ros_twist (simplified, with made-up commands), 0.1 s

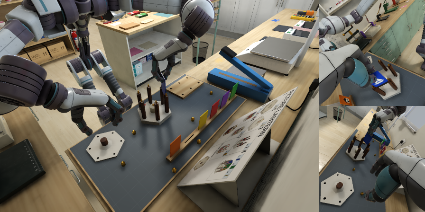R 742 -326 214, 0 0 -100, 17 99 0, 62, tips 21 17 153, 30 99 155, 5 99 155. L 689 9 212, -6 -10 -99, 45 89 -11, 0, tips 22 -47 153, 30 -64 155, 6 -65 155. Base. Camera 1161 -437 610, -57 49 -66, 70 71 -7

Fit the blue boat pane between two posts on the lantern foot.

right_twist: {linear: {x: 0.000, y: 0.000, z: 0.000}, angular: {x: 0.00, y: 0.00, z: 0.00}}
right_gripper: {position: 0.062}
right_thumb: {thumb_x: 0.000, thumb_y: 0.000, thumb_z: 0.000}
right_index: {index_x: 0.000, index_y: 0.000, index_z: 0.000}
right_middle: {middle_x: 0.000, middle_y: 0.000, middle_z: 0.000}
left_twist: {linear: {x: 0.000, y: 0.000, z: -0.028}, angular: {x: 0.00, y: 0.00, z: 0.00}}
left_gripper: {position: 0.000}
left_thumb: {thumb_x: 0.000, thumb_y: 0.000, thumb_z: 0.000}
left_index: {index_x: 0.000, index_y: 0.000, index_z: 0.000}
left_middle: {middle_x: 0.000, middle_y: 0.000, middle_z: 0.000}
cmd_vel: {linear: {x: 0.000, y: 0.000}, angular: {z: 0.00}}
